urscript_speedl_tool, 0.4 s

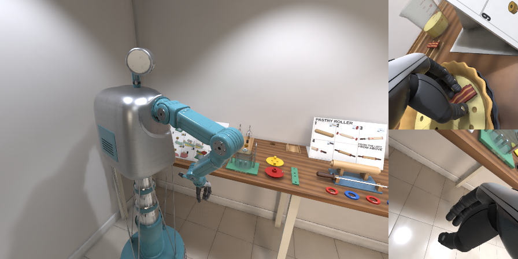R 35 726 798, -12 98 -13, 67 18 72, 24, tips 15 27 125, 21 67 126, 4 67 125. L -280 693 1353, 0 100 0, -82 0 -58, 21, tips 16 -27 124, 21 -63 125, 4 -63 125. Base. Camera 1585, 0 38 92, 100 1 0

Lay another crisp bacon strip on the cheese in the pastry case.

speedl(in_tool([0.000, 0.000, 0.000, 0.00, 0.00, 0.00]), a=5) # right
rq_move(191) # right
set_thumb([0.000, 0.000, 0.000]) # right
set_index([0.000, 0.000, 0.000]) # right
set_middle([0.000, 0.000, 0.000]) # right
speedl(in_tool([0.000, 0.000, 0.000, 0.00, 0.00, 0.00]), a=5) # left
rq_move(184) # left
set_thumb([-0.001, 0.008, 0.000]) # left
set_index([0.000, -0.011, 0.000]) # left
set_middle([0.000, -0.011, 0.000]) # left
set_base([0.000, 0.000, 0.000])
